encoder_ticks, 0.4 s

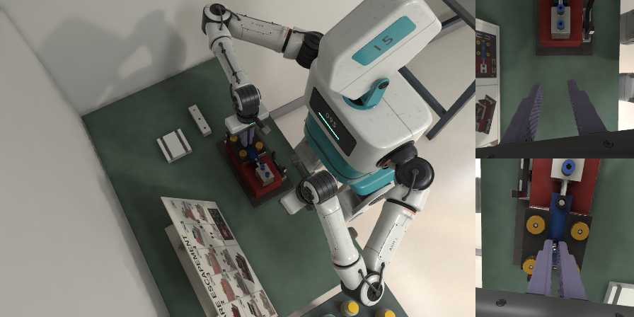R joints 102 47 -92 130 101 -90 -7, 327 -157 952, 0 0 -100, 100 1 0, 8. L joints 70 33 -40 128 -82 115 -172, 334 106 1034, 4 -27 -96, -99 -15 0, 40. Torso joints 337. Base. Camera 632 372 2118, -19 -38 -91, -88 48 -1
3208,2578,1001,3526,3194,1024,1967,8,2842,2428,1598,3500,1111,3356,87,40,337,0,0,2048

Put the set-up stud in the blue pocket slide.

3203,2578,997,3528,3186,1028,1968,7,2842,2428,1598,3500,1111,3356,87,40,337,0,0,2048
